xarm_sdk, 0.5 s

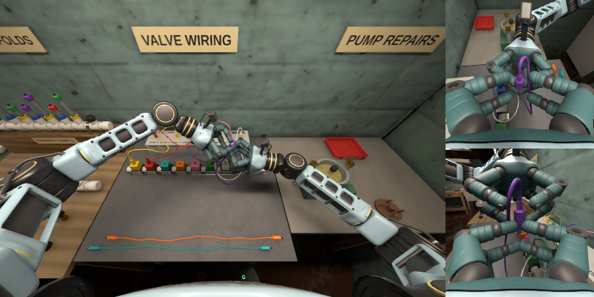R 451 -9 202, 21 98 4, 98 -21 0, 3, tips 19 -9 106, 19 10 106, -19 4 109, -19 -4 109. L 446 -27 224, -12 -84 -53, -99 12 2, 23, tips 19 19 109, 19 -20 109, -19 -19 109, -19 19 109. Base. Head 0 49. Camera 132 0 591, 66 0 -75, 0 -100 0
right.set_servo_cartesian([450.8, -9.0, 202.2, -1.1, -87.6, -101.2])
right.set_gripper_position(23)
right.move_thumb(18.5, -9.5, 106.4)
right.move_index(18.6, 9.8, 106.5)
right.move_middle(-18.6, 4.4, 108.8)
right.move_ring(-18.6, -4.2, 108.9)
left.set_servo_cartesian([446.4, -27.1, 223.7, 177.5, -57.7, -95.1])
left.set_gripper_position(172)
left.move_thumb(18.5, 19.2, 109.0)
left.move_index(18.6, -19.6, 108.9)
left.move_middle(-18.6, -19.3, 108.9)
left.move_ring(-18.6, 19.2, 108.9)
base.move(0.0, 0.0, 0.0)
head.move(-0.1, 48.7)

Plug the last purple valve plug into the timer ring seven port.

right.set_servo_cartesian([450.6, -9.1, 201.8, -1.2, -87.6, -101.1])
right.set_gripper_position(0)
right.move_thumb(18.5, 4.6, 93.4)
right.move_index(18.6, -11.1, 84.5)
right.move_middle(-18.6, -19.5, 79.8)
right.move_ring(-18.6, 19.8, 79.9)
left.set_servo_cartesian([445.5, -18.0, 223.6, 177.8, -35.6, -83.0])
left.set_gripper_position(174)
left.move_thumb(18.5, 19.6, 109.4)
left.move_index(18.6, -19.7, 108.8)
left.move_middle(-18.6, -19.4, 108.8)
left.move_ring(-18.6, 18.7, 109.1)
base.move(0.1, 0.0, 0.0)
